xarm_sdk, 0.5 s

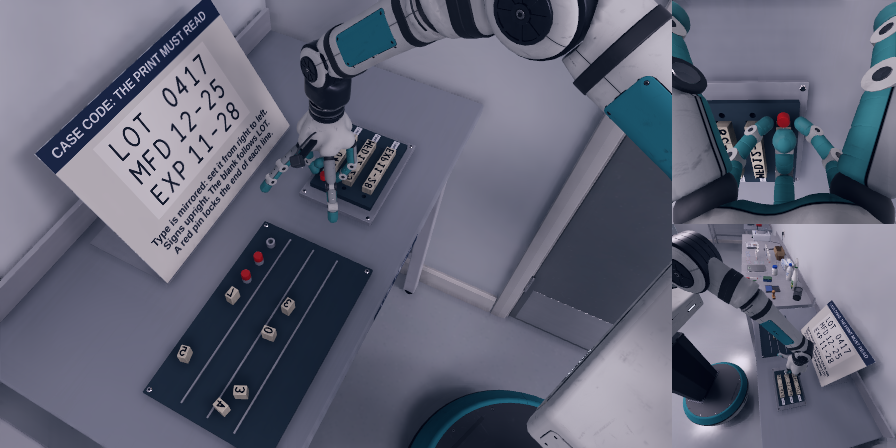R 694 39 38, -3 8 -100, 83 -55 -7, 92, tips 0 -119 127, 112 -36 129, 14 17 147, 13 -17 94, -20 -8 147. Base. Camera 194 454 849, 41 -37 -83, -66 -75 0
arm.set_servo_cartesian([693.6, 38.5, 37.7, -175.9, -3.0, 56.4])
arm.set_gripper_position(492)
arm.move_thumb(0.0, -118.6, 126.9)
arm.move_index(111.8, -36.3, 129.3)
arm.move_middle(13.6, 17.0, 147.4)
arm.move_ring(12.6, -16.7, 93.7)
arm.move_little(-19.8, -8.1, 147.2)
base.move(0.0, 0.0, 0.0)

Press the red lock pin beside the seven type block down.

arm.set_servo_cartesian([691.8, 39.6, 50.6, -175.9, -2.9, 56.4])
arm.set_gripper_position(488)
arm.move_thumb(0.0, -118.7, 126.8)
arm.move_index(111.6, -36.7, 129.5)
arm.move_middle(12.1, 16.0, 147.3)
arm.move_ring(12.6, -16.8, 94.2)
arm.move_little(-18.7, -6.4, 147.2)
base.move(-0.2, -0.1, 0.0)
